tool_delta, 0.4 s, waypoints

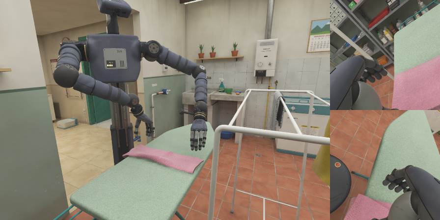R -142 362 935, -13 98 -14, 66 19 72, 68, tips 15 6 124, 21 89 126, 4 88 126, -12 89 122, -27 90 109. L 132 361 761, -8 96 -28, 25 29 92, 68, tips 15 -5 125, 21 -88 125, 4 -88 125, -13 -89 121, -28 -90 109. Camera 1323, -1 23 97, 100 3 0

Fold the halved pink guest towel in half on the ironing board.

R498500496498500503501t500499501i500500500m500500500r500500500l499499501 L499507494496500499501t500501500i500500500m500500500r500500500l500500500
